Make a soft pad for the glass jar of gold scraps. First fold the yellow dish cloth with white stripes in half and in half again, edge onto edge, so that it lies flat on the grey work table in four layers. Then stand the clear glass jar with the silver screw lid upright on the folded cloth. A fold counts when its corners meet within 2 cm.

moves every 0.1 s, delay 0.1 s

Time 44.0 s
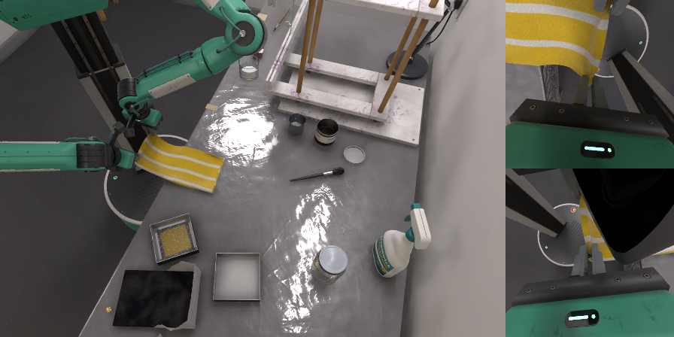C559 R399726402517582554594502467008e303647358 L407726425495599513406491533008e492634433

R494511503500499502500 L494510503
hold
hold
hold
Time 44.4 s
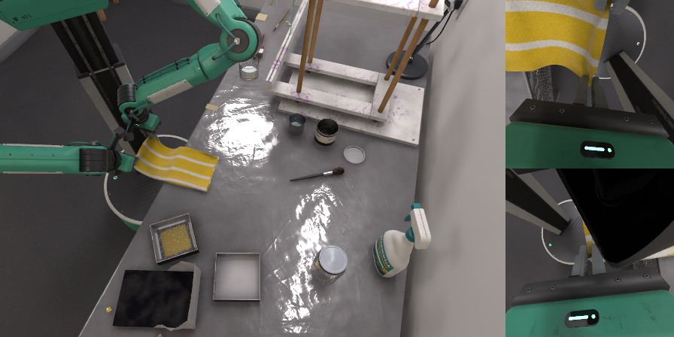C559 R397730402514583554595505468008e304648358 L405730425494599513406490533008e490636433

hold
hold
R499498501
hold
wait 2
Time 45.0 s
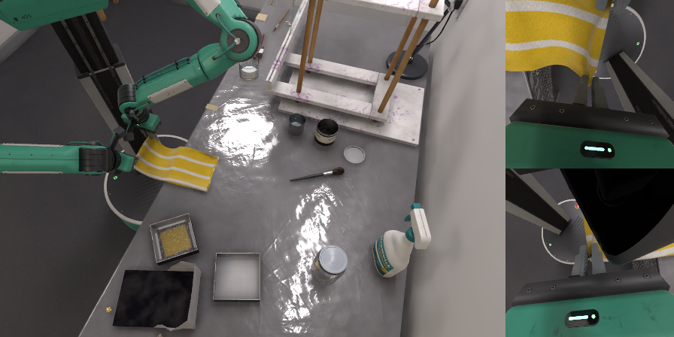C559 R396730402514583554595505468008e303648358 L405730425494599513406490533008e490636433

R505497500500501500500 L506500498
R510494498 L513501496e507492499
R513493496 L517502494500500499500
R512493496 L517502494499500498500
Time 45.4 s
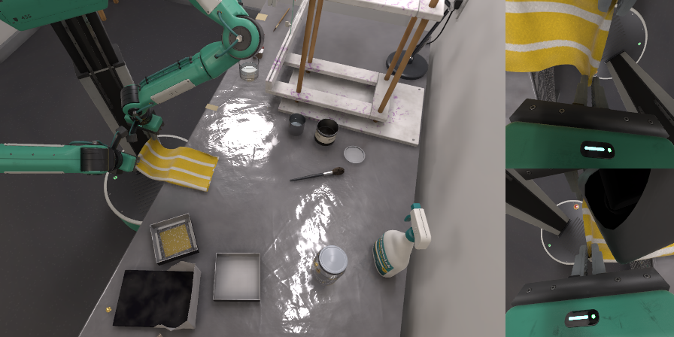C559 R401728401515583554594505467008e306648358 L410731423495599513406491533008e493634433

R511493497 L514502495
R509494498 L511502497500500499518
R505496499 L506500498
hold
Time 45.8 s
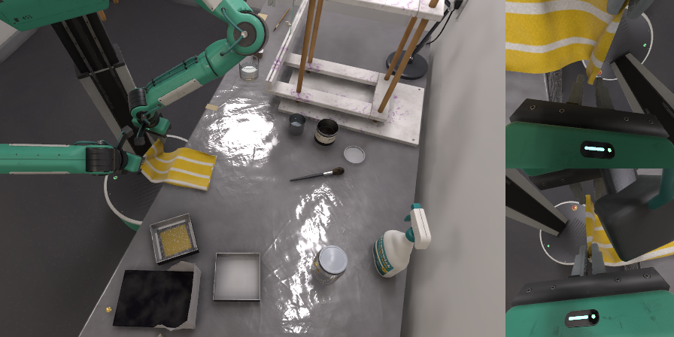C559 R404726400514583554594505467008e309647357 L414731422496599513406492533026e495632434

L500499500
hold
L500497501
L500492501
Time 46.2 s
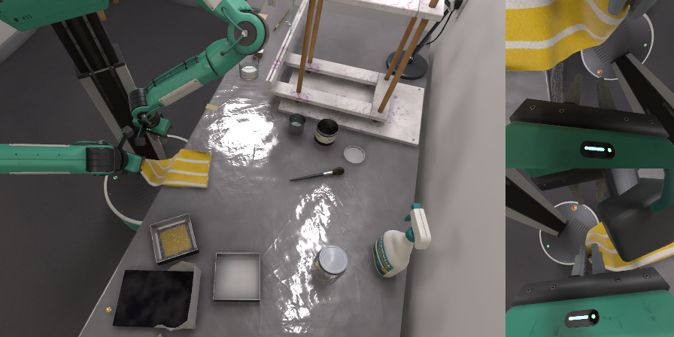C559 R404726400514583554594505467008e309647357 L414731422496599513406492533026e495632434

L506482499499501499500
L514473496499501498500
L524471490500500497500
L533475484500500497500e519469502
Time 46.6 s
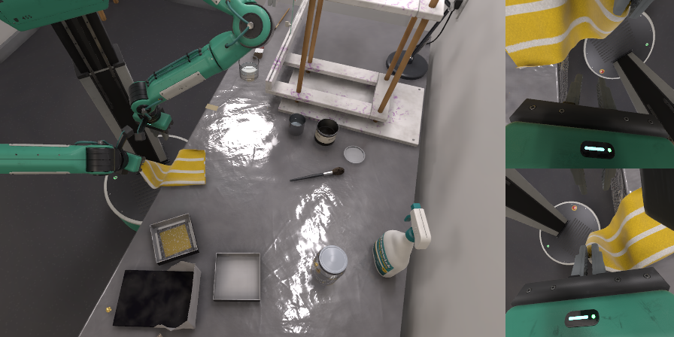C559 R404726400514583554594505467008e309647357 L422720418499599512406495534026e500625435

L538484478500500497500e517470502
L539491474501500497500
L539498472
L538503472501500498500
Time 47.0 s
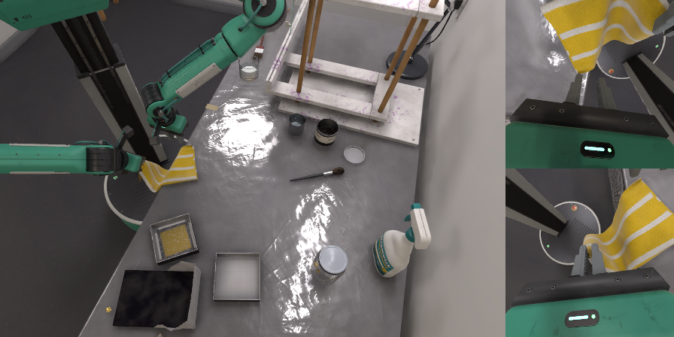C559 R404726400514583554594505467008e309647357 L439718407502599513406498534026e507614437

L537510472
L534516473e500497498
L528520478500500499500
L519520484
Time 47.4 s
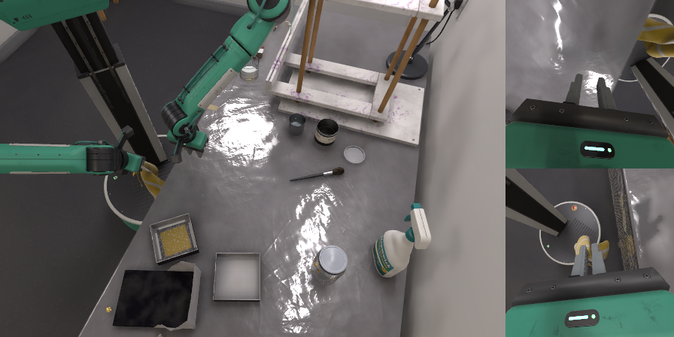C559 R404726400514583554594505467008e309647357 L452724398504599513406499534026e507613437

L509513492
hold
hold
hold
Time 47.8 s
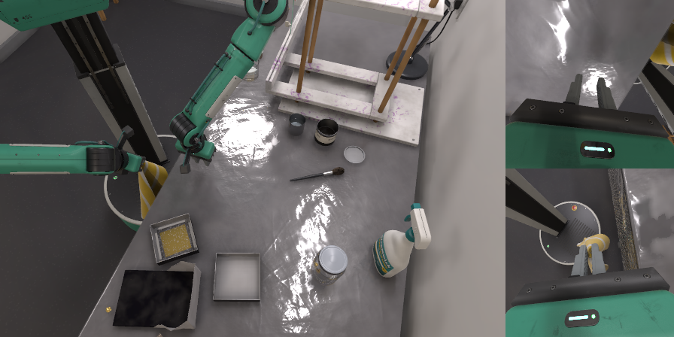C559 R404726400514583554594505467008e309647357 L455727395504599513406499534026e506615436

hold
hold
hold
hold
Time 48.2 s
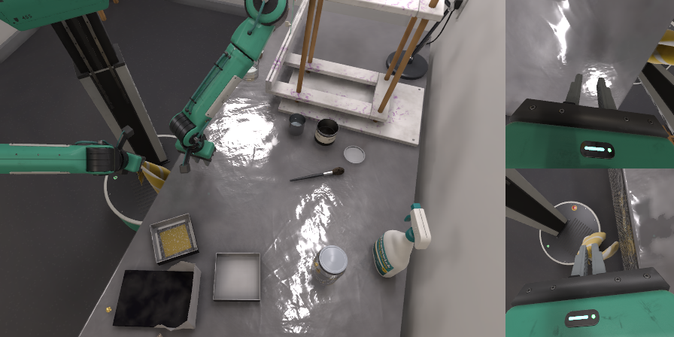C559 R404726400514583554594505467008e309647357 L455727395504599513406499534026e507615436

hold
hold
hold
hold
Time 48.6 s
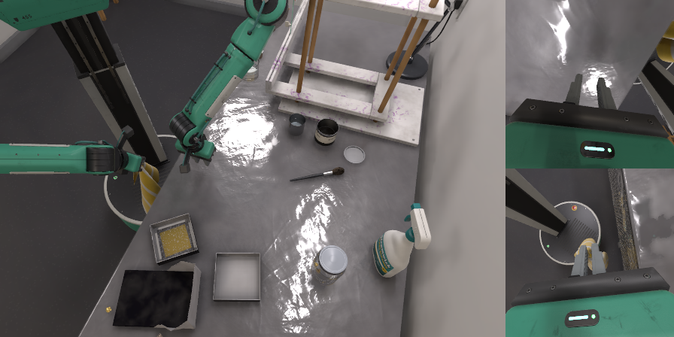C559 R404726400514583554594505467008e309647357 L455727395504599513406499534026e507615436

hold
hold
hold
hold
